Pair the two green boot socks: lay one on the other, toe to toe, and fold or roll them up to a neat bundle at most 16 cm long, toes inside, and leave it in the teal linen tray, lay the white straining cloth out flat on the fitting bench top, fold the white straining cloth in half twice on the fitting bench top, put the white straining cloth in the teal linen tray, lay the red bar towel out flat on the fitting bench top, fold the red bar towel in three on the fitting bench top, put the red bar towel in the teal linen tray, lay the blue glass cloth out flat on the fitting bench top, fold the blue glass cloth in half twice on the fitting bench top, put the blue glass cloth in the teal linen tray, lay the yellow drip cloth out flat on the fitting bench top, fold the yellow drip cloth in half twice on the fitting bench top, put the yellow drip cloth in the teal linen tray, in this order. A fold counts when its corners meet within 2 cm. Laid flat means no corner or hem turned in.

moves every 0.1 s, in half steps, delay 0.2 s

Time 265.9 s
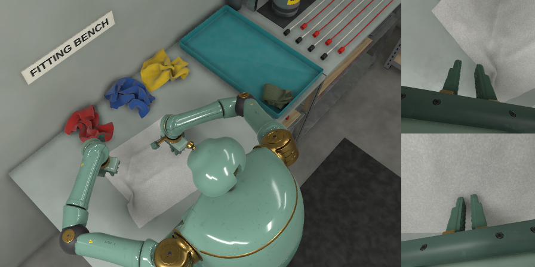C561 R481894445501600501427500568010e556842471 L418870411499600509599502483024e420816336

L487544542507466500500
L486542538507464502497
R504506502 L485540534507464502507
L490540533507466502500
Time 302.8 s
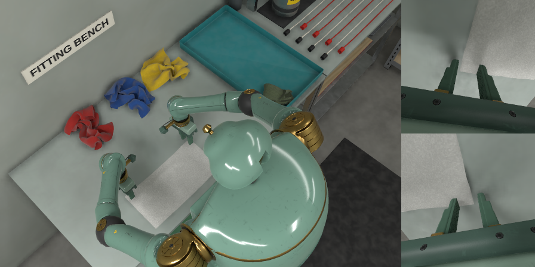C561 R493890457514598488428518567032e559811453 L436891398511599487570483431032e448810339

hold
hold
R498500507504500505500 L497498510502500503500
R490498513509500508503 L490496517506500508503
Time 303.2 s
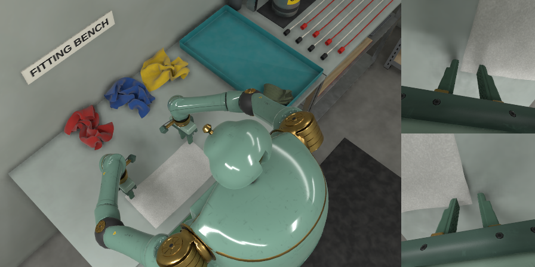C561 R493890457513599489428517567032e560811453 L436891398511599489570485431032e447810338

R490494513511500512500 L490488517510500513500
R493484508511500512504 L491476512511500514503
R500460503508500511500 L498454504508500511500
R504438499507500510503 L506436498506500508500
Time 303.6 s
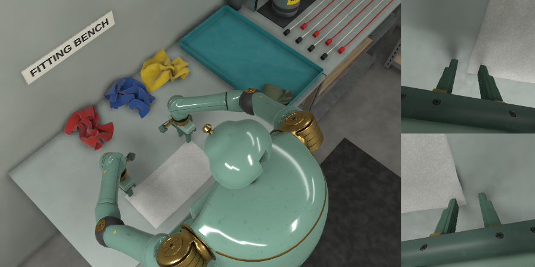C561 R490889459508600494427510567035e561811454 L434890401506600493571491430035e447810338

R511432494506500508500 L511430494505500506500
R513436490504500505500 L514432492504498505504
R518438487 L517436490
R521442484500500500503 L523442488497496500500
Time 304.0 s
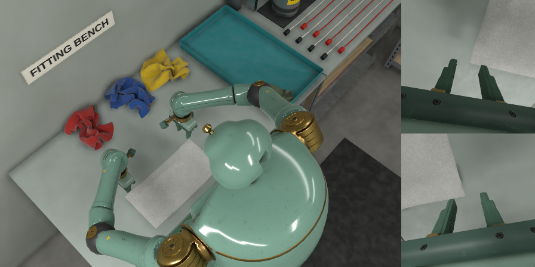C561 R490878459501600501426500568041e568807460 L433878401498600499571501430038e441806332

R524446479499498498500 L528444484
R526450475 L532444479499496498503
R530454473 L535446476499496498500
R533454470497498500500 L539448476497496500500
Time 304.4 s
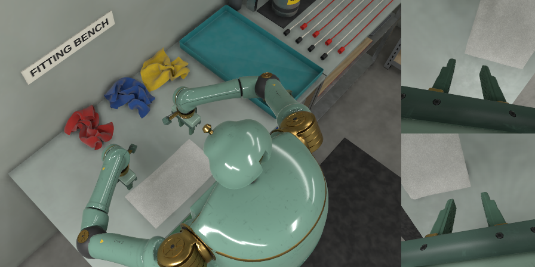C561 R493864455500600502426498567044e573801464 L436864398497600500573502432042e437800328

R535454466 L546450475497496500500
R538454464499498498504 L551450474499496498500
R537460462 L550456473498496497500
R534466465 L545462474496496498503
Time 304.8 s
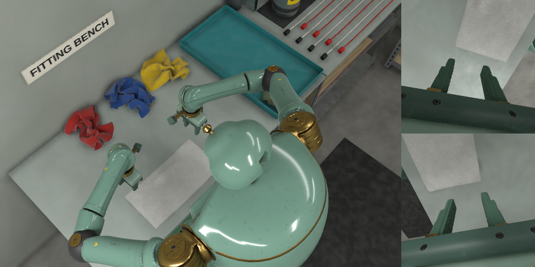C561 R499853448499600502425499566044e578796468 L443853393497600501575503434045e433794325

R530476473 L537470480
R525484484 L531480484
R517496492 L522490493
hold
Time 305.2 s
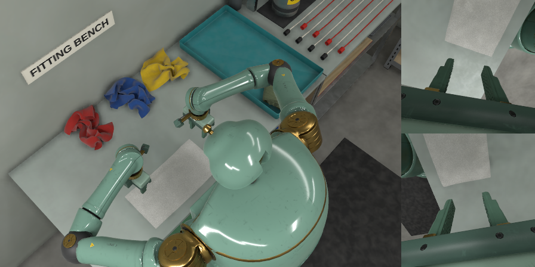C561 R505844441500600502425498566048e581791470 L451844387497600500577503436048e431789323

hold
R504504502
R504504502498498501500
hold
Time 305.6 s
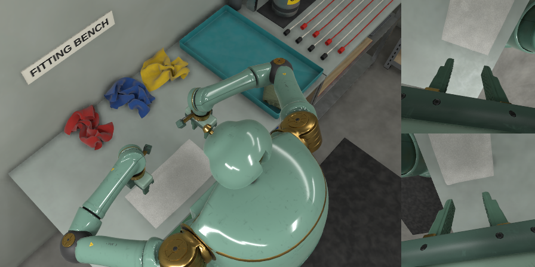C561 R507843439500600502425499566048e582790470 L453843386497600500577502436048e430788323

hold
hold
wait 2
R505508504 L509500506
hold
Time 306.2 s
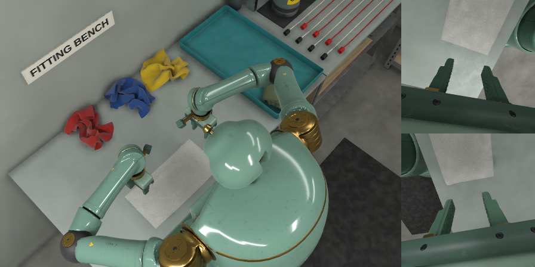C561 R507843439500600501424499565048e582790470 L453843385497600499577502436048e430788323

R505506504
hold
hold
R496508505498496501500 L517504500500494500500
R486512508498490501500 L525506496502488499500
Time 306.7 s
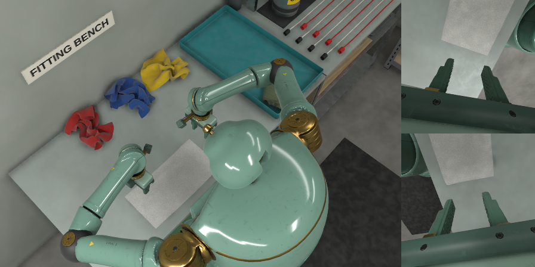C561 R507843440500600501424499565048e582790470 L453843386497600499577502436048e431788324

R474514512498482501500 L535510494502482499500
R465514514498476501500 L543514490502478499500
R461518514496472501500 L550518490500474497500
R460524513497468502500 L553520490500472497500
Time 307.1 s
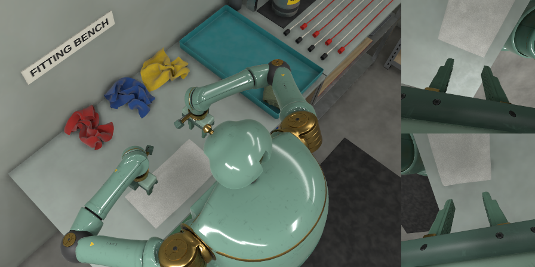C561 R503844441500600501419499559048e580792470 L457844384498600500582502442048e431789323

R462526509497468502500 L554520495502472499500
R464526505498468501500 L552520499502472499500
R466526498498468501500 L548520504500470497500
R468526491497468502500 L544524509500468497500
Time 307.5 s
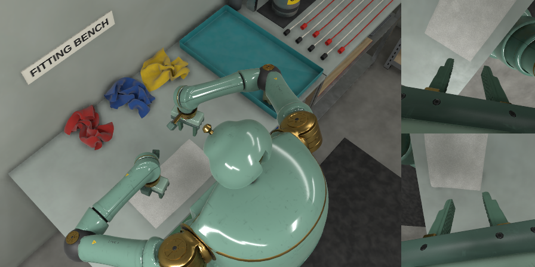C561 R494848443500600498408500539048e572795467 L466848382498600501592502460048e432791325

R469526488497468502500 L542526513502468499500e505530464
R470528487500468503500 L539528516502470499500
R474530485500468503500 L539532516502468499500
R474534485497468502500 L540534517502468499500
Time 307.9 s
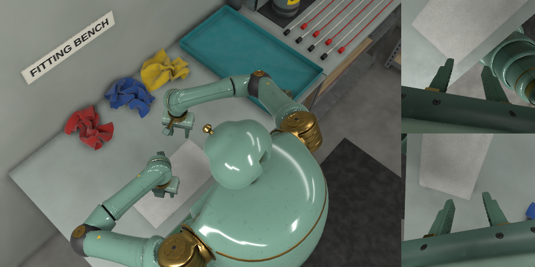C561 R486853442500600496401501516048e564799463 L475853383499600503598502482048e435796330

R474536485496468501500 L538534521503468500500
R474538485498468501500 L536534521503468500500
R476538485498468501500 L532534519502468499500
R478540484498468501500 L530536517502468499500
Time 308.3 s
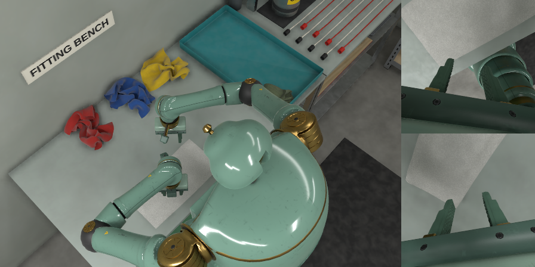C561 R479860438501600494400501491048e557803458 L482860387498600504600502506048e440802334

R480540480500468503500 L530538517502468499500
R483540480500468503500 L528540517500468500500
R485540476500466503500 L523542518500468500500
R484540472501466504500 L520542520500468500500
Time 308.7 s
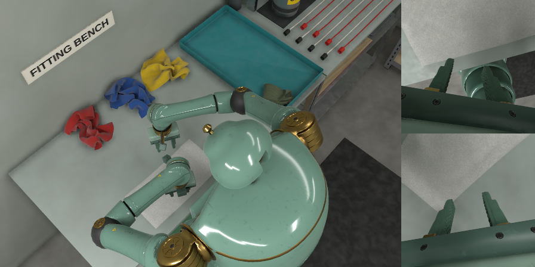C561 R473868435503600494405500468048e550807451 L487868390497600505595502530048e446808338

R485538466499466506500 L517544522500468500500
R487538462499466506500 L517544522500468500500
R490534463499466506500 L516544521499470498500
R491528464499468506500 L513542520500474500500
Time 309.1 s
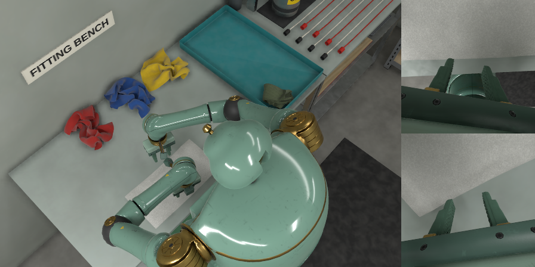C561 R469877430503600494416499445048e545810444 L491877394495600504585502552048e452814341

R495518466499476506500 L510534517500480500500
R497508470499482506500 L508524511500486500500
R498498477499486506500 L506512508500492500500
hold
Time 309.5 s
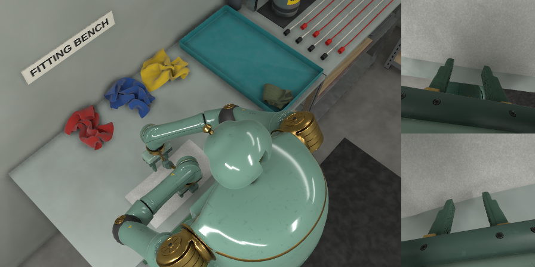C561 R467885426504600495428499430048e541812438 L493885399495600503574502568048e459819343

hold
L504502499500500500500
hold
hold
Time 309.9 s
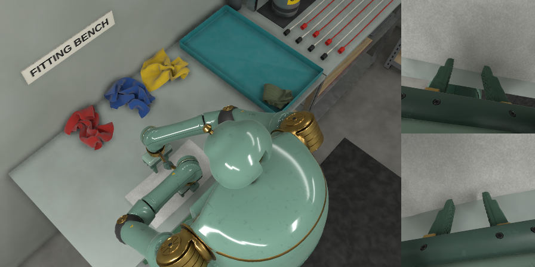C561 R468887426505600496431500428048e541813437 L493886400495600503571502570048e460819343

R494482475 L503504500
R492482473 L502506499
R492482473
hold
hold
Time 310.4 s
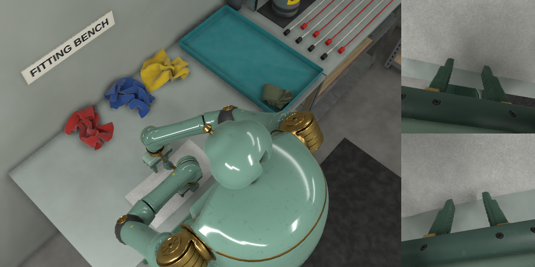C561 R467887425505600496431500428048e541813437 L493886399495600503571502570048e460819343

R494490475 L504510499
R495496474496492508500 L506518501
R497500472 L506522501
R499500476 L504520502
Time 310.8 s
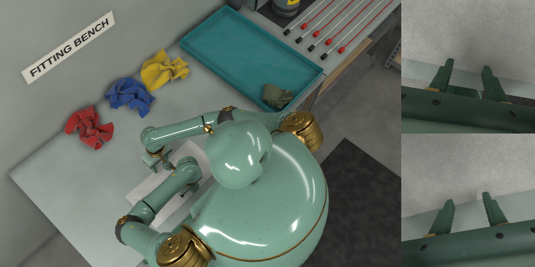C561 R467887425505600495431500428048e541813437 L493888399495600503571502570048e460819343

R496500475 L503520500
R495498474 L504518499499500498500
R495492474 L504512499
hold
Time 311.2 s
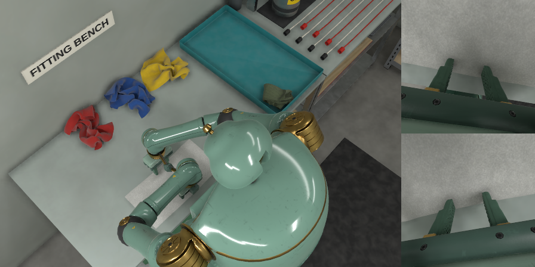C561 R468891425505600495431500428048e541814436 L493891399495600503571502570048e461821342

R494484475
hold
R491482472496492508500
R491482472 L504506499
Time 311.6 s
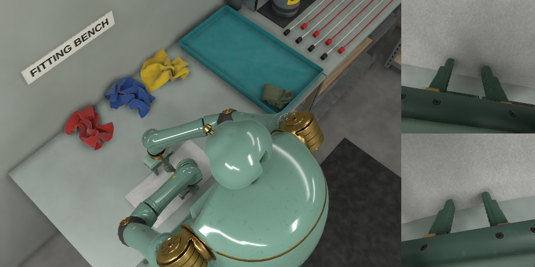C561 R468892425505600495431500428048e540814435 L493892399496600503571501570048e462821342

R494484472 L504508499
R494486472 L503508500
L503508500
R492486473 L503508500
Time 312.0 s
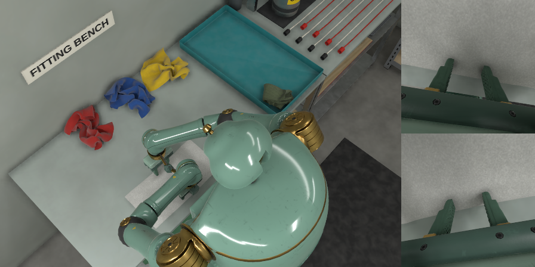C561 R468892425504600495431499428048e541814435 L493893399495600503571501570048e462822342

L504508499
R491484472 L504510499
R491484472
R492486473 L504508499
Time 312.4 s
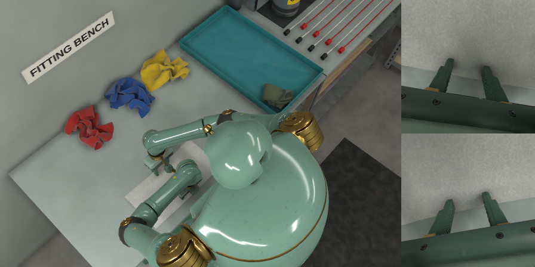C561 R468893425505600495431500428048e540814434 L493893400495600503571501570048e462822342

R492486473496492508493 L504508499500500500492
hold
R493484470
hold
